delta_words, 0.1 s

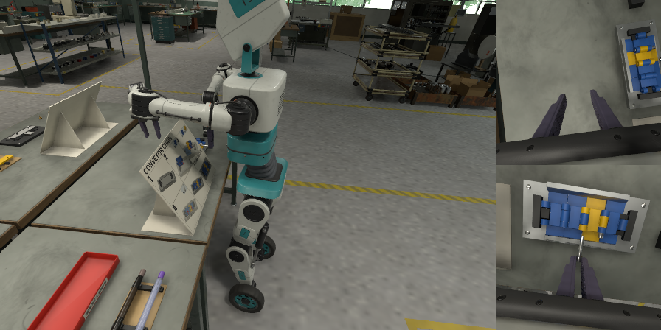R -163 687 1232, 0 100 1, 9 -1 100, 11. L -448 623 1192, 2 96 26, 100 0 -9, 51. Base. Camera 736, 3 55 84, 100 -5 0

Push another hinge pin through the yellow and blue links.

R left 3 down 9 near 1 tipaway 0 close 11 L right 0 tipaway 0 B500500500
